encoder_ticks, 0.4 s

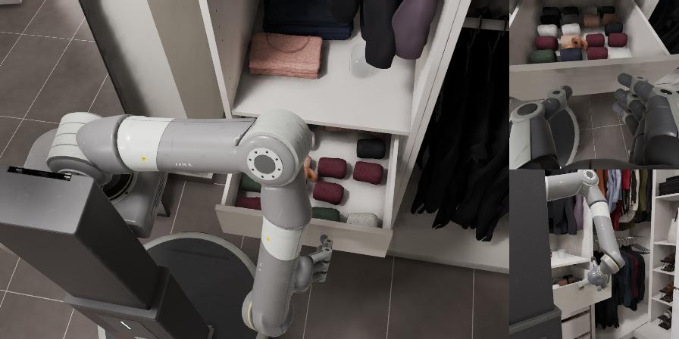R joints 88 68 -29 116 -62 -93 116, 85 -404 138, 77 -12 -63, -15 -99 0, 77, tips 0 -52 176, 30 49 178, 0 49 178, -30 49 178. Torso joints 891. Camera -393 -494 1465, 44 16 -88, 19 -98 -8
3046,2824,1714,3370,1337,988,3369,77,0,-52,176,30,49,178,0,49,178,-30,49,178,891

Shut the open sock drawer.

3026,2855,1749,3364,1375,1025,3340,78,0,-52,176,30,49,178,0,49,178,-30,49,178,891
